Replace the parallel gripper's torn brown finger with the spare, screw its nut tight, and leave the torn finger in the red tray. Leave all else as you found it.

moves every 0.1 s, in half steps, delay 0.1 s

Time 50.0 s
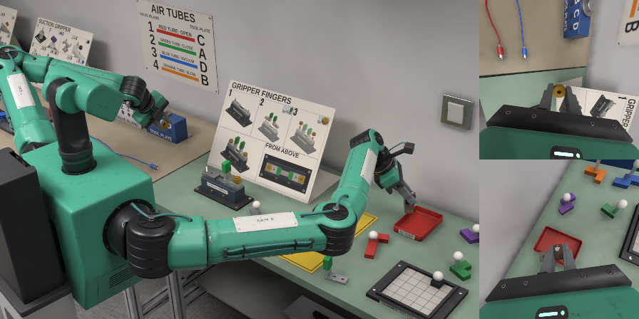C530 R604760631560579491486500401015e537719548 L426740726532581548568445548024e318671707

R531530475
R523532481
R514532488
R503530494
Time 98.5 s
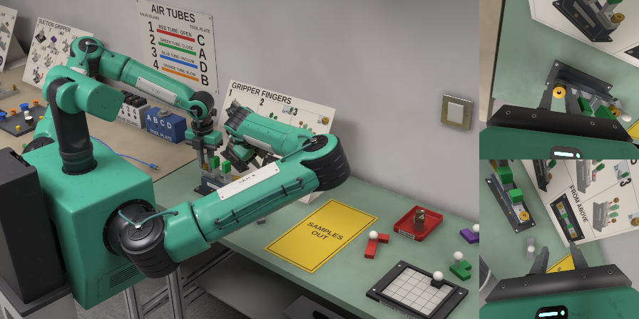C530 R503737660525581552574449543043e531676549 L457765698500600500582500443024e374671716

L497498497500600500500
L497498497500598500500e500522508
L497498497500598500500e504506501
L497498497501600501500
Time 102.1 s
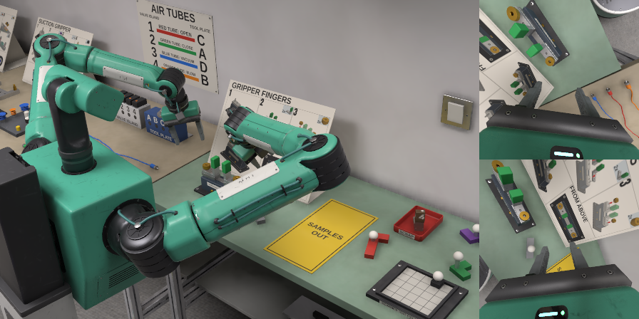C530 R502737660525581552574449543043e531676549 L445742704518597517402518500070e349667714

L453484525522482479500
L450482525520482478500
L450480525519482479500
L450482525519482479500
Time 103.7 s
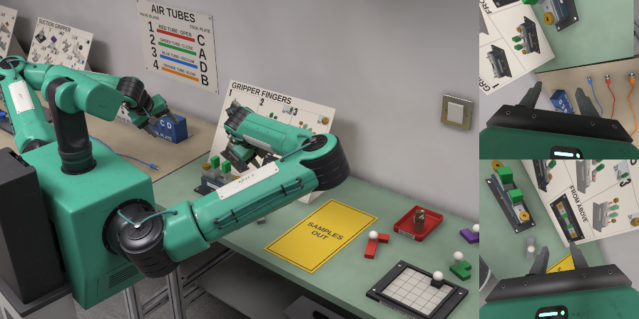C530 R502737660525581552574449543043e531676549 L427736714535582546412545487070e318681711

hold
hold
hold
hold
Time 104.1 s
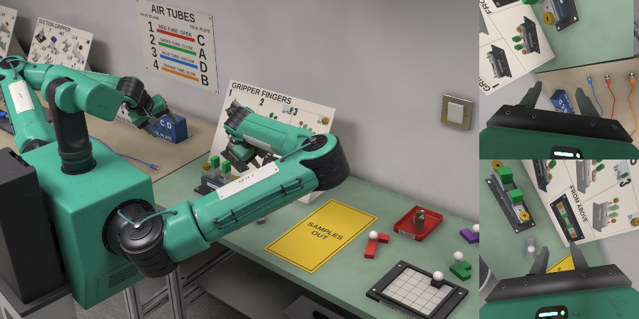C530 R502737660525581552574449543043e531676549 L427736714535582546412545487070e318681711

done
